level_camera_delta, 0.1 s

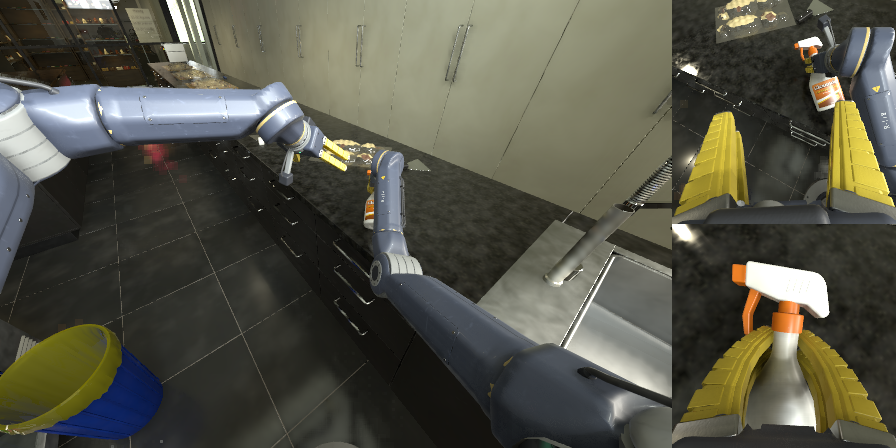R 179 509 812, 9 77 64, 99 0 -14, 19. L -40 280 604, 29 67 68, 92 0 -39, 110. Camera 1494, 0 65 76, 100 0 0

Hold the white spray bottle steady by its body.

R500500499500500500491 L500500500
